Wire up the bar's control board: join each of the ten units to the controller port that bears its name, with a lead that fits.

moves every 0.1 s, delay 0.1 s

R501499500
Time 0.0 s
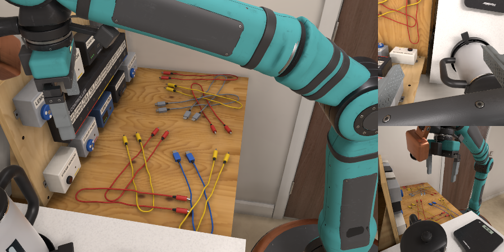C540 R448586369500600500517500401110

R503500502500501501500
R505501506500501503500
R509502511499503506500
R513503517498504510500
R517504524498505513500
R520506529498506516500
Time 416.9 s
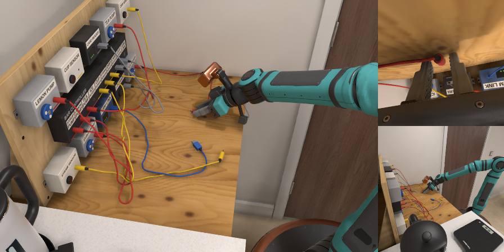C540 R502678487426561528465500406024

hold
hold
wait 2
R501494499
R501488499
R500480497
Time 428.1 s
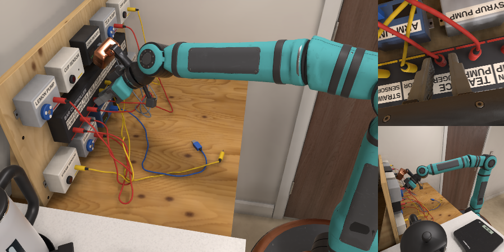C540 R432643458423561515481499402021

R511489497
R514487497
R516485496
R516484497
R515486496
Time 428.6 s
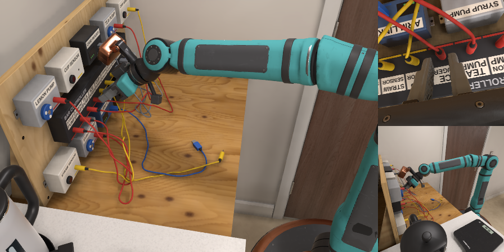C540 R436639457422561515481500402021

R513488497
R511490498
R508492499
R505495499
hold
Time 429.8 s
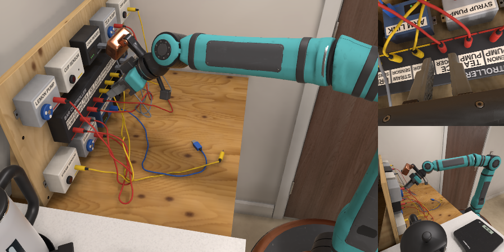C540 R443635456424563517478500403021

R546495492498517493500
R551494491498519493500
R553494490498520492500
R553496490497520493500
R551498490497520493500
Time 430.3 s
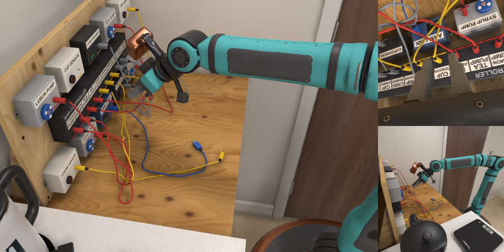C540 R460634453434569530458499409021

R546502490496520493500
R541505490496520494500
R536508490496521494500
R532511489496521495500
R529513489496521495500
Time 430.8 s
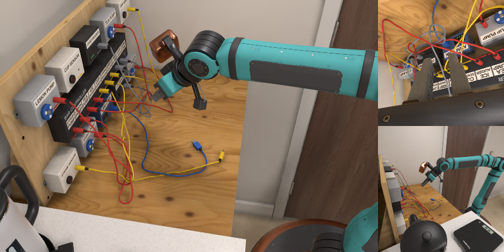C540 R477635449449575542436499424021

R527514489496521496500
R526515489496521496500
R526516489496521496500
R527516488495520496500
R527515488495520497500
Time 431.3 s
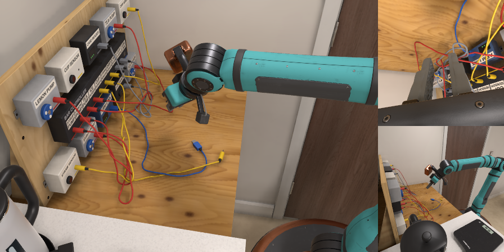C540 R487641445466580549417499444021

R526515488495520497500
R526515488495521497500
R526515487494521497500
R526515487494521498500
R526515487494521498500
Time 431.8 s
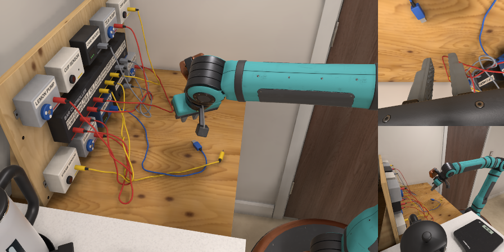C540 R497647440483585551405500469021

R525516486494520499500
R524516486494520499500
R524516486494520499500
R525515486494521499500
R525516487494521499500
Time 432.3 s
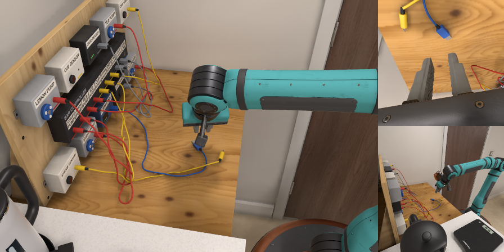C540 R506653435497588547400499495021

R525517487494520500500
R524520489495519500500
R522525493495517501500
R520530498496515501500
R516533503497510500500
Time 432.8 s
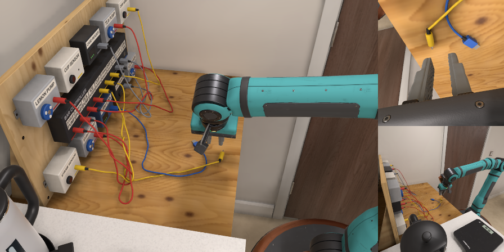C540 R515660430508592539402500521021

R511531506
R507526508
R505520508
R503512505
R502506503
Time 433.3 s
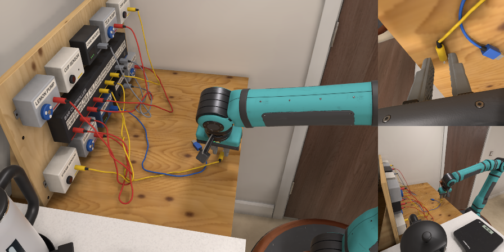C540 R519672432512593536405501530021

hold
hold
hold
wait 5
R501501502500501501500
R501502503
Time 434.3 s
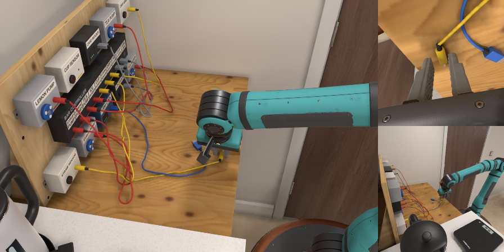C540 R519674432512593536405501530021

R501505505500502501500
R501507505500502501500
R501509504
R501509502
R501507501500501500500
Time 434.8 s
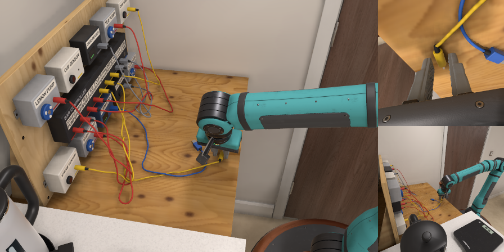C540 R519676434512593536405499532021

R501505500
hold
R501501500
hold
R501499500500500500479
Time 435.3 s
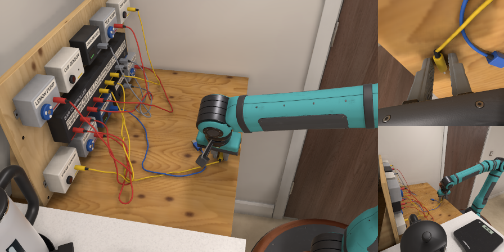C540 R519678434512593536405500533021

hold
hold
hold
hold
hold
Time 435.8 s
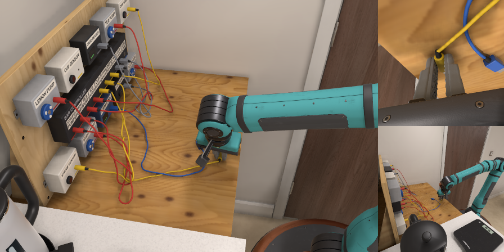C540 R519678434512593536405500533011

hold
hold
R501495500
R501491500
R501484500
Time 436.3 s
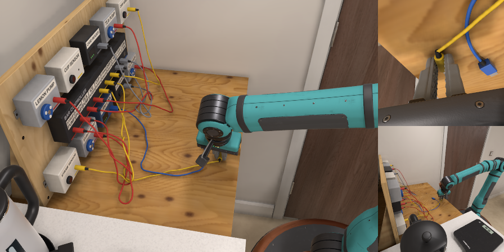C540 R519678434512593536405500533011

R500478501
R497473505
R494472511
R489476518
R485482524
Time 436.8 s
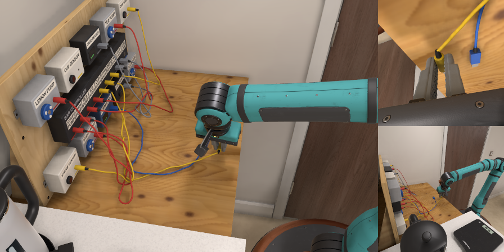C540 R518670436512593535405500533011

R481488528
R479492530
R478495530
R478497530
R478499529500501500500
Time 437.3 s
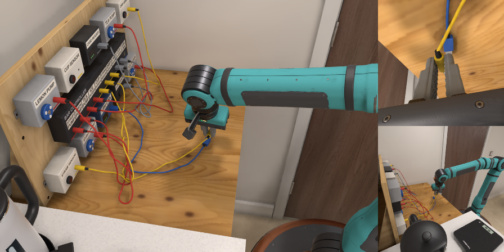C540 R511666446512593535405500533011

R477502529
R476505527500502501500
R475508527501502501500
R475509525501502501500
R476511524501502500500
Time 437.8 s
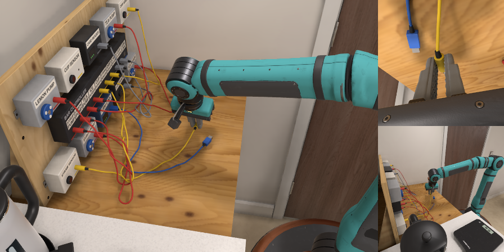C540 R501667457513593535406500535011

R478514522
R482517518
R488520512
R493519506
R497517502
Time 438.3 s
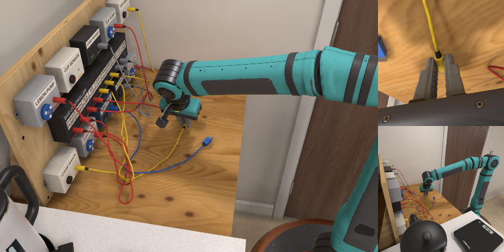C540 R494674465513593535407500536011

R500513500
hold
hold
hold
hold
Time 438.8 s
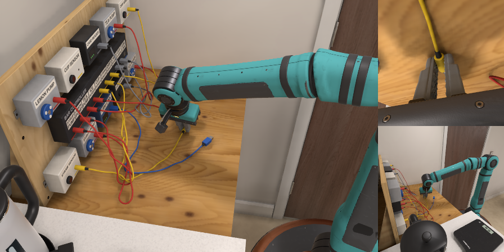C540 R493678465513593535407500536011

R501499499
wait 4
R501499499500501500517
hold
hold
hold
R501496499
